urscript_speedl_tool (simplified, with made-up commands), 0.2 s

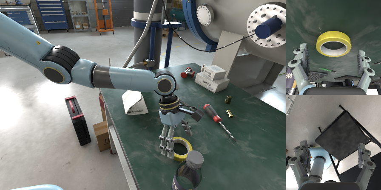R -123 394 -260, 0 100 0, -35 0 -94, 104. L 140 434 315, 30 90 -31, 72 0 69, 104. Camera 1222, 2 58 82, 100 -3 0

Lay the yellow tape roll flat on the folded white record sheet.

right: speedl(in_tool([0.000, 0.000, 0.000, 0.00, 0.00, 0.00]), a=5)
right: rq_move(0)
left: speedl(in_tool([0.016, 0.003, 0.052, 0.00, 0.00, 0.00]), a=5)
left: rq_move(0)
